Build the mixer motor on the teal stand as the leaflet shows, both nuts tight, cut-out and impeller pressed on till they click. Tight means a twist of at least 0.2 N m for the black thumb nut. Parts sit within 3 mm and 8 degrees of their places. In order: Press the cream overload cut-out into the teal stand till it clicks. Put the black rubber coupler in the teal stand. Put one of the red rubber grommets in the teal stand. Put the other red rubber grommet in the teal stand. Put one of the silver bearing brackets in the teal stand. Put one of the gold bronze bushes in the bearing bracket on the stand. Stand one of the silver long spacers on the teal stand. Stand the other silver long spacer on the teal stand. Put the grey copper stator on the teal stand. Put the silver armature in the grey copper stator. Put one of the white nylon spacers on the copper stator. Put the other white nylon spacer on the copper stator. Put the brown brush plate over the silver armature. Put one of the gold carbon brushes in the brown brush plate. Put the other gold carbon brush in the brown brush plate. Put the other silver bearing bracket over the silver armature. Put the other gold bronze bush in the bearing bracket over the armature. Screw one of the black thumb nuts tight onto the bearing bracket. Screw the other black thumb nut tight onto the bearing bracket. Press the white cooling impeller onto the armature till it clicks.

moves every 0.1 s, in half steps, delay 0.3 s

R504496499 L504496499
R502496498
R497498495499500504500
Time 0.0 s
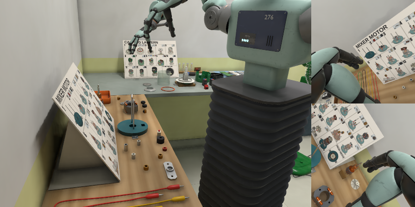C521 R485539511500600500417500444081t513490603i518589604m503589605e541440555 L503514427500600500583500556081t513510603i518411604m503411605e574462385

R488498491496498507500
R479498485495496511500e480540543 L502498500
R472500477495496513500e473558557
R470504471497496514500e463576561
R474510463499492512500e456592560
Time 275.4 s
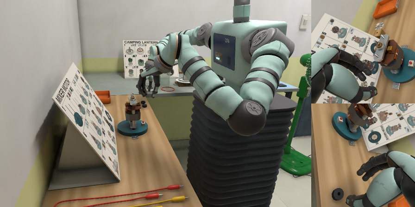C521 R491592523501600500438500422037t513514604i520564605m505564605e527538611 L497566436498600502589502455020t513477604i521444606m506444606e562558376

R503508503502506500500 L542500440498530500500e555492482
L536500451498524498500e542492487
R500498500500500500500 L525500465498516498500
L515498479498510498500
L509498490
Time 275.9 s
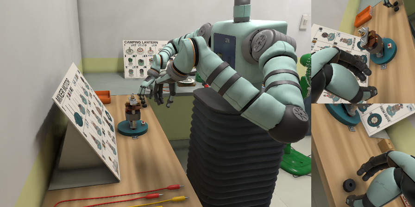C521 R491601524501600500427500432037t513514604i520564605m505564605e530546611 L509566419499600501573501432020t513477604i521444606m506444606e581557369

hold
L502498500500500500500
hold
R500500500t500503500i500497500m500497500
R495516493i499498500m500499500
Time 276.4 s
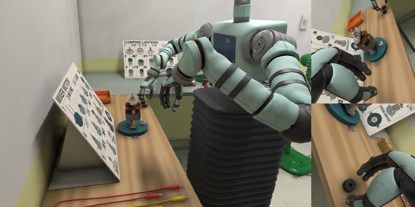C521 R491601524500600500426500432037t513514604i520564605m505564605e530546611 L513567412500600500565500424020t513477604i521444606m506444606e586556367

R491532488t500507499i499496499m500497499
R492534490t500500501i500499500m500499500
R498530498t500503500i500498500m500498500
R502516500t500499501i500500501
Rt500503500i500499500
Rt500499500
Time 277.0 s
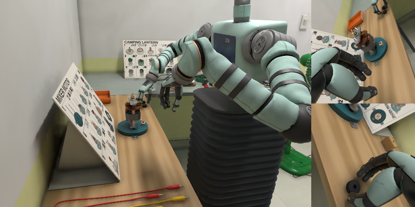C521 R489607522501600500426501432030t513519604i520561605m505562605e529551608 L513567412500600500565500424020t513477604i521444606m506444606e586556367

Rt500502500i500496500m500498500
Rt500505500i500495500m500496500
Rt500505500i500495500m500496500
Rt500505500i500494500m500496500
Rt500504500i500495500m500496500
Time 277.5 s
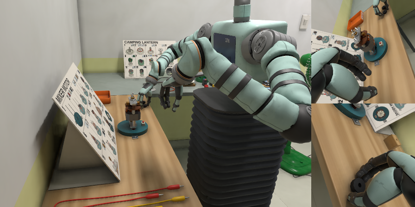C521 R489610522500600500426500432027t513519604i520559605m505560605e530553608 L513567412500600500565500424020t513477604i521444606m506444606e586556367

Rt500499500i500499500m500496500
Rt500502499i500498499m500499500
Rt500507498i499496499m500499499
Rt501512497i499495499m500498499
Rt501509498i499496499
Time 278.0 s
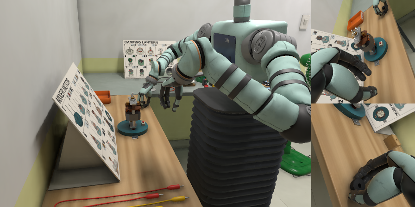C521 R489610522500600500426500432020t513522605i520554606m505555605e530552608 L513567412500600500565500424020t513477604i521444606m506444606e586556367

Ri499495499m500497499
R502494500m500496498
R502482500
R499466494500502500500t501508498
R496452470500508500500
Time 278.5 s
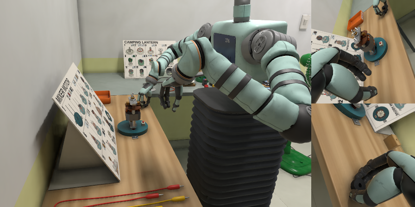C521 R489610522500600500426500432018t513524604i520553606m505555605e530553608 L513567412500600500565500424020t513477604i521444606m506444606e586556367

R490444444500516500500t501509498i500495498
R486442425500520500500
R486442417500522502500
R487442415500524502500t501510497m500496499
R487442415500524500500t501511497i499495499
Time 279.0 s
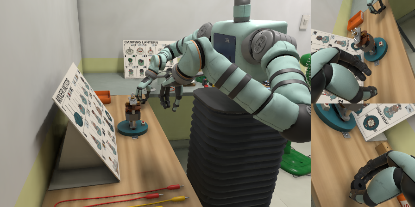C521 R488600516501600500422500437017t513524604i520553606m505555605e524553603 L513566412500600500565500424020t513477604i521444606m506444606e586556367

R487442415502522500500
R484442416502522502500m500495498
R484442416500524502500i498494498
R486442417500524500500
R487448421500522502500
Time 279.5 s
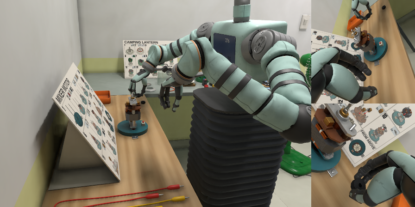C521 R483585492501600500410501456017t513525604i521553606m505555605e506556576 L513567412500600500565500424020t513477604i521444606m506444606e586556367

R489456432498520502500
R495480460498512502500
R499504487
hold
R501500504
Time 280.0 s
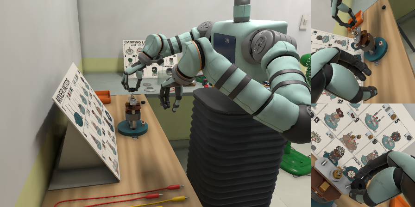C521 R478571468500600500403500478017t513525604i520553605m506555605e497547548 L513567411500600500565500424020t513477604i521444606m506444606e586556367

L502496502
hold
hold
R502498502498500500500
R502500502
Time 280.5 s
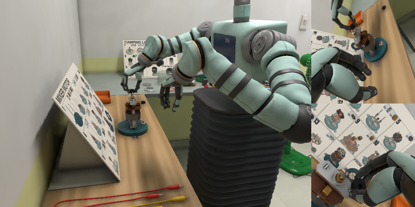C521 R478572468500600500402500478017t513525604i520553605m506555605e497547546 L513567412500600500565500424020t513477604i521444606m506444606e586556367

R502502502
R502502502498500500500
R502502502
R503504503
hold
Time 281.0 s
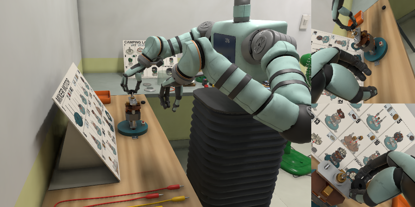C521 R478573468500600499402500478017t513525604i520553605m506555605e497548546 L513567412500600500565500424020t513477604i521444606m506444606e586556367

hold
R502498502
hold
hold
hold
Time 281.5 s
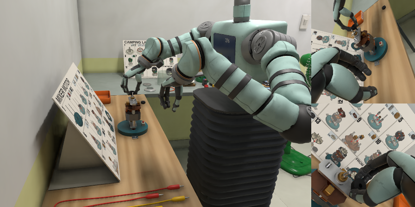C521 R478574468500600499402500478017t513525604i520553605m506555605e498549546 L513567412500600500565500424020t513477604i521444606m506444606e586556367

hold
R501496504
hold
R502496502
hold
hold
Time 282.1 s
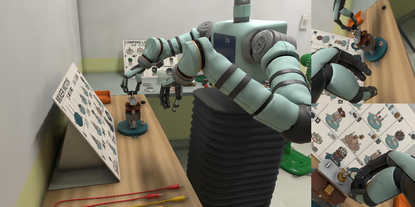C521 R478574468500600499402500478017t513525604i520553605m506555605e498549547 L513567412500600500565500424020t513477604i521444606m506444606e586556367

R502500502
R502504502
R502506502
R503506503t501508498i500496499m499497499
Rt500503500i500499500m500499500
R502498502t500499500i500501500m500501500
Rt500499500i499501500
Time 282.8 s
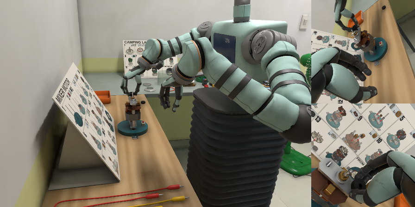C521 R478576468500600499402500478017t513525604i520553605m506555605e498549547 L513567412500600500565500424020t513477604i521444606m506444606e586556367

Rt500498500i500502500m500502500
Ri500501500
hold
Rm500499500
hold
Ri500502500
hold
R500498502
R486496499502502500500
R479494495
R501494480502500500500
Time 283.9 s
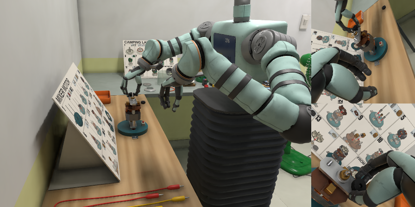C521 R478576468500600499402500478022t513522605i520556606m505557605e498550547 L513567412500600500565500424020t513477604i521444606m506444606e586556367

R528496469t501508499
R534498502t501508498
R525498545t500503499
R496496561t499500500
R471498553t500499501
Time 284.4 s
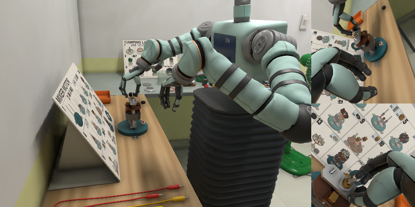C521 R477576465500600500402500479026t512518605i520557606m505556605e498549542 L513566412500600500565500424020t513477604i521444606m506444606e586556367

R469498509m499495499
R480498463t500499500i499497499m500499500
R509498443
R534496450m500501500
R536498494t508507500i500501500
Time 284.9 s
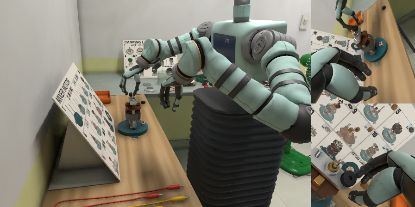C521 R476576472500600500402500478023t513522605i520558606m505557605e498549550 L513566412500600500565500424020t513477604i521444606m506444606e586556367

R525498543
R494496562t501501500
R471498555m499492499
R469498511i499495499
R480496463
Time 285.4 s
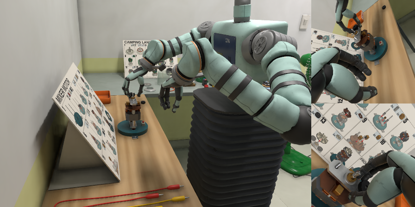C521 R481576467500600500402500478027t513521604i520558605m506564607e498550545 L513567411500600501565500424020t513477604i521444606m506444606e586556367

R509498443i500499500m500500499
R534498450t504503500m500501500
R536498494t507507500
R525496543
R494496562t500501500
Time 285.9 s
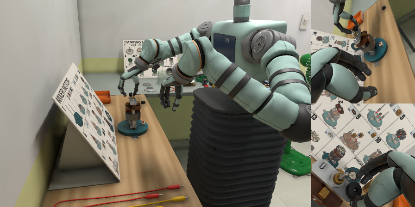C521 R476576467501600500402501478029t507515605i520557605m505556605e498549544 L513566412500600500565500424020t513477604i521444606m506444606e586556367

R471498555m499492498
R469498511
R480496463
R509498443
R534498450
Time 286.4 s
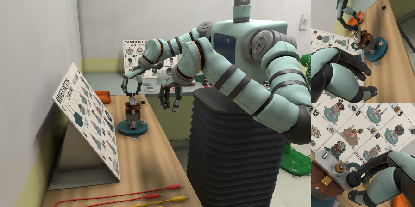C521 R478576471500600500402500478026t513522605i521561606m505560606e498550551 L513567411500600500565500424020t513477604i521444606m506444606e586556367

R536498494t508507499
R523496542
R494496562t501501500
R471498555
R469498511m499495499
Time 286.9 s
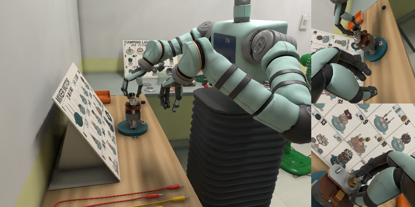C521 R479576463500600500402500478025t511520605i520557605m505557605e498550543 L513567411500600500565500424020t513477604i521444606m506444606e586556367

R480498463m500499500
R509498443
R534498450
R536498494t508507500
R525496545t503503500
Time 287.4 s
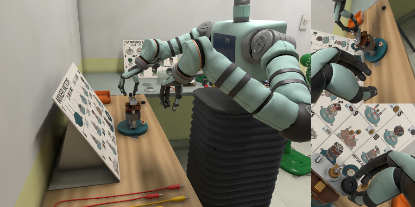C521 R475576470501600500402501478026t509519605i520557605m505557605e498550547 L513566412500600500565500424020t513477604i521444606m506444606e586556367

R494496562t501501500
R471498555t499500500
R469498511i499495499m499494498
R480498461m500499500
R509498441
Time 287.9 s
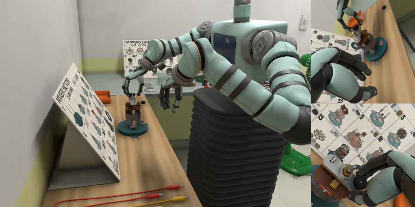C521 R479576470500600500402500478027t513522605i521562606m506561606e498550548 L513567411500600501565500424020t513477604i521444606m506444606e586556367

R533498452
R534498495t508507499
R523496542t503503499
R496496563t501501500
R471498555m498492498
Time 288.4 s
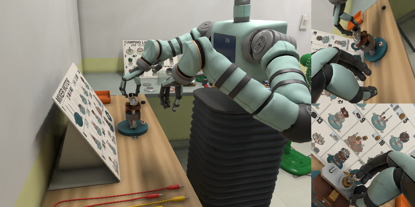C521 R478576464501600500402501478026t510519605i520557605m506557605e499550542 L513567412500600500565500424020t513477604i521444606m506444606e586556367

R469498509
R480498461m500499499
R509498443
R533498452
R534498493t508507499
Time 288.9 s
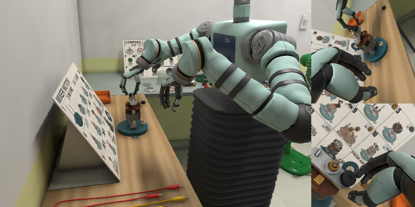C521 R476576472500600500402500478023t513522605i520557605m505557605e498550550 L513566412500600500565500424020t513477604i521444606m506444606e586556367

R523496542t503503499
R496496563t500501500
R471498555t499499500
R469498509m499494499
R480498461m499499500
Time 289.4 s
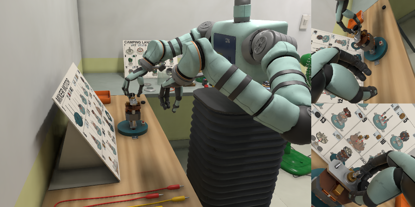C521 R480576465500600500402500478025t513522604i520558605m506560606e499551545 L513567411500600501565500424020t513477604i521444606m506444606e586556367

R509498443
R535498453t505503500m500501500
R536496496t508507500
R523496542t503503500
R494498562t500501500e503514552
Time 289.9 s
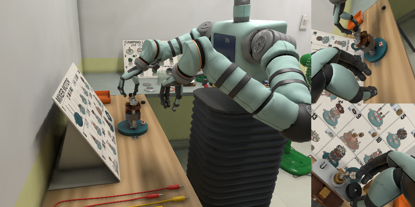C521 R476576466501600500402501478029t506516604i520557605m505557605e498550544 L513566412500600500565500424020t513477604i521444606m506444606e586556367

R471498555m499492499
R469498509m499494499
R480498461m500498500
R509498443
R534496450m500501500
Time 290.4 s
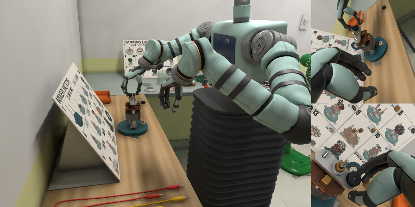C521 R478576471500600500402500478026t513522604i521561606m506560605e499552551 L513567411500600500565500424020t513477604i521444606m506444606e586556367

R536498494t508507500
R525496543t503503500
R494496562t501501500
R471500555m499492498
R469498509
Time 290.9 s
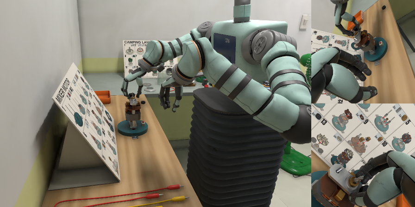C521 R480577464500600501402500478025t512521605i520558605m505557605e499552542 L513567411500600501565500424020t513477604i521444606m506444606e586556367

R479496465
R503498468
R523498489m500501500
R518498500t507505500
R507496504
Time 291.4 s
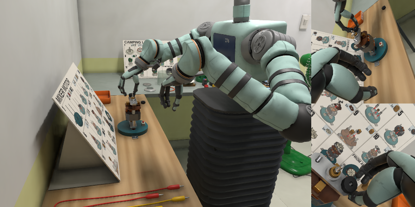C521 R475576470500600500402501478025t509519605i520557605m505557605e499552547 L513566412500600500565500424020t513477604i521444606m506444606e586556367

Rt501501499
Rt499500499
R500496502t499500500
R486498497
R479498493
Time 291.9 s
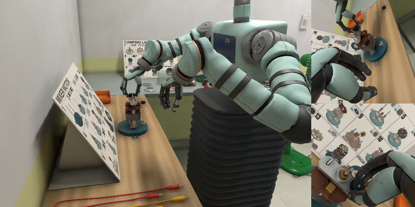C521 R478576468500600500402500478023t514522605i520557605m505558605e499552546 L513567412500600500565500424020t513477604i521444606m506444606e586556367

R501498478
R528500469t501508499
R534500502t501509499
R525496543t500503499
R497496559t500501500m500499500
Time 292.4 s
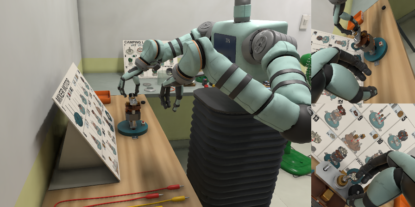C521 R476576466500600500402500478029t512516605i520557605m505558605e499551543 L514566412500600500565500424020t513477604i521444606m506444606e586556367

R474498551t500499500i500499500
R469498509m500495499
R480496463t500499500i499497500m500499500
R509498443i500499500
R534498450
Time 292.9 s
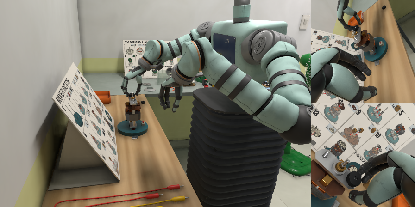C521 R477577473500600500402500478024t513523604i521559605m505558605e499553551 L513567412500600500565500424020t513477604i521444606m506444606e586556367

R536498494t509507500
R525496543t503503500
R496496563t501501500
R471498555t499500500
R469498509i498494499m499495499
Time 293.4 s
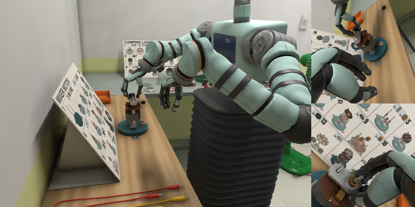C521 R480577464500600500402500479025t512521604i520558606m505557605e500552542 L513567411500600501565500424020t513477604i521444606m506444606e586556367

R480498461m500499500
R509498441i499500500
R534498450i500501500
R536498494t509507500
R525496543t503503500
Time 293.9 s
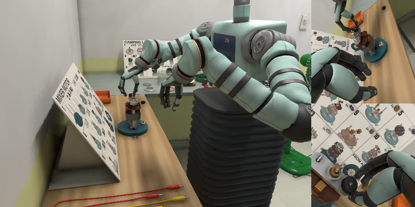C521 R475577470500600500402501478025t509519604i520556605m505557605e499552547 L514566412500600500565500424020t513477604i521444606m506444606e586556367

R496496563
R471498555i500497500m498492498
R469498511m499493498
R480496463m500498500
R509498443
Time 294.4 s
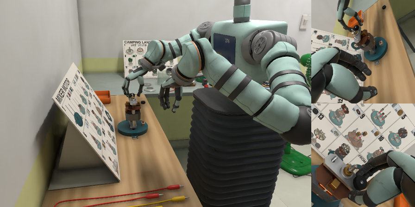C521 R479577470500600500402500478028t513522605i522562606m506562607e500553548 L513567411500600501565500424020t513477604i521444606m506444606e586556367

R534498450i500501500
R536496494t508507500i500501500m500501500
R523496542
R494498560t500501500
R471498555i499497499m498492498
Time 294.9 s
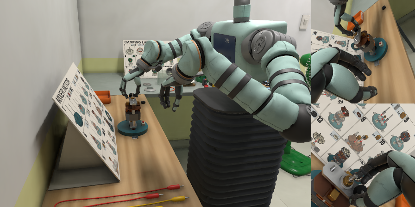C521 R477577465501600500402501478026t509518605i520556605m505556605e500552541 L513566412500600500565500424020t513477604i521444606m506444606e586556367

R469496511
R480498463
R509498443m501500500
R534498450m500501500
R537496492t511506500i501500500
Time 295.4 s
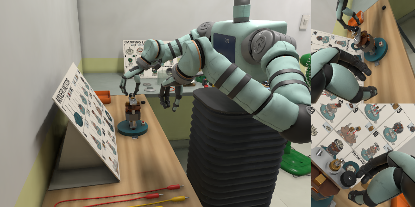C521 R476577472500600500402500478023t513522605i520557605m505557605e500553549 L513566412500600500565500424020t513477604i521444606m506444606e586556367

R525496543t505503499
R496498563t501501500i500499500
R471498555m499492498
R466498513i497495499m499492498
R478498468i499496500m500498500
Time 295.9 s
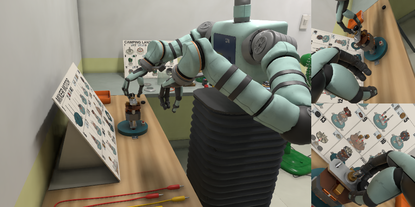C521 R481577467500600500402500478027t514522605i520559605m506564607e500554545 L513567411500600501565500424020t513477604i521444606m506444606e586556367

R503498468i500499500
R523496489
R521496499t507504499
hold
Rt501501500
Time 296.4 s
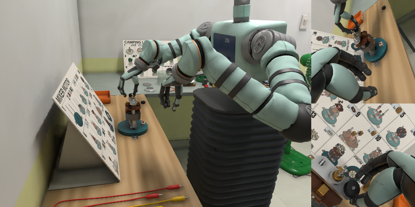C521 R475577469501600500402501478026t507518605i520557605m505556605e500553546 L513566412500600500565500424020t513477604i521444606m506444606e586556367

hold
R502498502498498500500t499497500i500503500m500504500
R502498502485492494500
R501498506472484487500i500503500m500503500
R498498510457476480500
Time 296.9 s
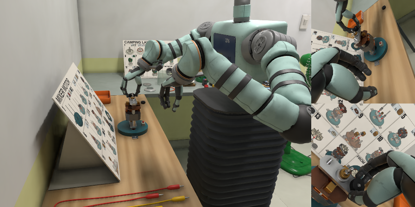C521 R478577468500600500402500478023t513522605i520557605m505557605e500554546 L513566412500600500565500424020t513477604i521444606m506444606e586556367

R498500510448470476500
R496500509444468475500
R496500509444468477500
R496500507453476481500
R497498505468484487500t500503500i500498500m500497500
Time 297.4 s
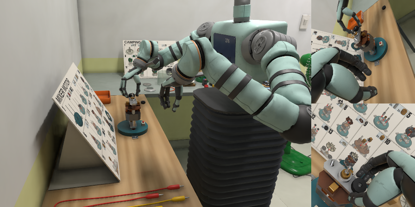C521 R478577468514596477407505464029t512519604i520560605m505560605e504561559 L513567412500600500565500424020t513477604i521444606m506444606e586556367

R499498504483492492500t500505500i500495500m500495500
Rm500495500
R502498500498500500500t500504500i500495500m500495500
Rt500499500i500495500m500499500
Ri500495500
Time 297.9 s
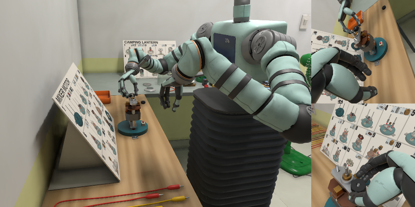C521 R477577469538577448418501442027t512520604i520559605m505559605e512568568 L513566412500600500565500424020t513477604i521444606m506444606e586556367

R504498501500504500500t501505499i500498500m500496499
R505498503500522500500t502518495i499493498m500491497e515518497
R507498504500544500500t503529489i498488495m499486494
R509498504500560500500t503531487i497486494m499484493
R507500504502568500500t504530487i497485494m499482492
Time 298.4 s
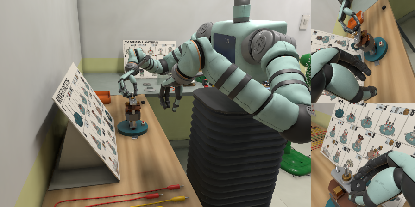C521 R477577469537575446418500443021t513521604i520553606m505556606e512569568 L513567412500600500565500424020t513477604i521444606m506444606e586556367

R505500503500572500500t506528488m499481491e544552440
R505500503500572500500
R505500503500568500500t508528488
R505502503500564500500t510528487i498491496m499480490e531522427
R503502503502556500500
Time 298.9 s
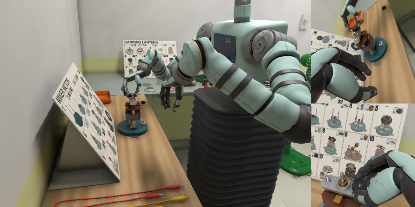C521 R478577468504575434400500495015t509526603i520552605m506556606e521580561 L514566411500600500565500424020t513477604i521444606m506444606e586556367

R503502503502544500500t508522492i498494498m498484493e527510436
R501502504502526498500t503507498i499498499m497494498
Rt500499500i499500500m497501500
Rt500498500i500502500m499501500
R501502506500502500500t501498500i500503500m499502499
